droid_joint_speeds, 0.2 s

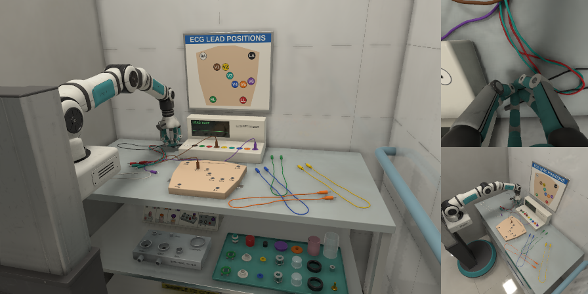R joints 0 75 40 -3 65 -27, 799 -5 40, 0 -5 -100, 88 48 -2, 4, tips 0 -4 143, 13 -6 143, 7 15 144, -5 8 142, -12 -3 143. Torso joints 753. Base. Camera -583 -601 570, 91 22 -35, 23 -97 -3

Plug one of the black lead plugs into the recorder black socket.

[-0.01, -0.27, 0.53, 0.07, -0.21, 1.00, 1.00, 0.000, 0.000, 0.000, 0.000, 0.000, 0.000, 0.000, 0.000, 0.000, 0.000, 0.000, 0.000, 0.000, 0.000, 0.000, 0.000, 0.000, 0.000, 0.00]
